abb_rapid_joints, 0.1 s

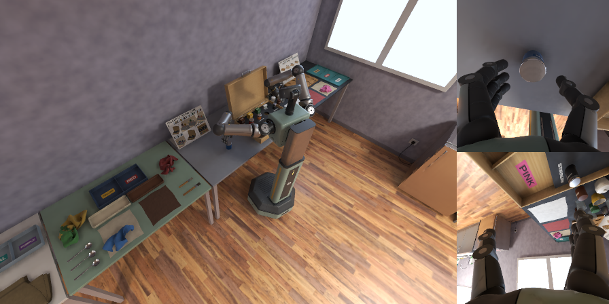R joints 139 10 -145 102 -81 34 160, 504 -301 302, -10 -56 -82, 99 -17 0, 126, tips 0 -76 145, 23 74 147, 0 74 147, -23 74 147. L joints 123 71 -134 126 -74 1 -105, 394 369 117, 0 0 -100, 40 -92 0, 81, tips 0 50 145, 23 -49 147, 0 -49 147, -23 -49 146. Torso joints 735. Base. Camera -871 1065 1618, 57 -31 -76, -49 -87 -1
T_ROB_R: MoveAbsJ [138.7,9.9,-145.4,102.2,-81.1,34.0,159.8], vmax, fine, tool0;
T_ROB_R: g_MoveTo 126.1;
T_ROB_R: Set_thumb [0.0,-76.0,145.1];
T_ROB_R: Set_index [23.0,74.4,147.0];
T_ROB_R: Set_middle [0.0,74.2,146.8];
T_ROB_R: Set_ring [-23.0,74.2,146.8];
T_ROB_L: MoveAbsJ [123.1,70.9,-133.8,126.1,-74.2,1.2,-104.8], vmax, fine, tool0;
T_ROB_L: g_MoveTo 81.3;
T_ROB_L: Set_thumb [0.0,50.3,145.2];
T_ROB_L: Set_index [23.0,-48.8,146.6];
T_ROB_L: Set_middle [0.0,-48.8,146.7];
T_ROB_L: Set_ring [-23.0,-48.7,146.5];
Set_torso [734.6];
Set_base [0.0,0.0,0.0];

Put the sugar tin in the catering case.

T_ROB_R: Set_thumb [0.0,-75.9,145.2];
T_ROB_R: Set_index [23.0,74.3,147.1];
T_ROB_R: Set_middle [0.0,73.3,146.9];
T_ROB_R: Set_ring [-23.0,73.2,147.0];
T_ROB_L: MoveAbsJ [119.4,71.3,-131.8,126.1,-73.6,-0.8,-104.8], vmax, fine, tool0;
T_ROB_L: g_MoveTo 82.9;
T_ROB_L: Set_thumb [0.0,50.8,145.2];
T_ROB_L: Set_index [23.0,-49.0,146.6];
T_ROB_L: Set_middle [0.0,-49.0,146.6];
T_ROB_L: Set_ring [-23.0,-48.9,146.5];
